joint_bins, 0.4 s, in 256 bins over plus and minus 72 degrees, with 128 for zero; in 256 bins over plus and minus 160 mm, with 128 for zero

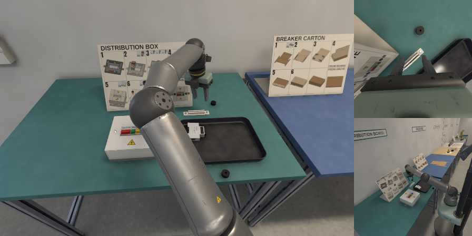R joints -41 53 -74 76 -140 -81 10, 629 -12 80, -1 -20 -98, -60 -78 17, 48. Torso joints 382. Base. Camera 15 144 547, 72 -5 -69, -7 -100 0

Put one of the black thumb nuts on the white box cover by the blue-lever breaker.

155 127 144 114 135 123 99 99 128 128 128 128
